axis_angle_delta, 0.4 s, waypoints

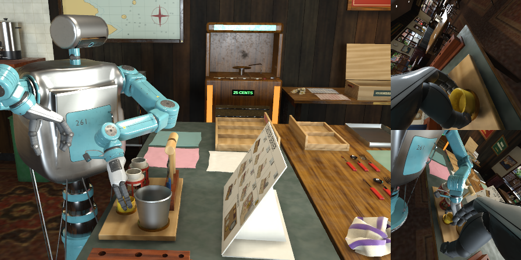R 377 -299 263, 0 0 -100, 17 99 0, 50, tips 16 14 125, 21 80 126, 4 79 125. L 454 -115 52, 14 20 -97, -85 53 -1, 50, tips 15 -13 124, 21 -78 125, 4 -78 125. Base. Camera 1290 -779 601, -61 74 -28, 77 64 1

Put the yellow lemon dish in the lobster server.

right gripper: 5.0; thumb: 0.0 0.0 0.0; middle: 0.0 0.0 0.0
left position: 0.0 0.0 -0.3; gripper: 3.5; thumb: 0.1 -1.3 -0.1; index: -0.1 0.8 -0.1; middle: 0.0 0.5 -0.1
base: 0.0 0.0 0.0
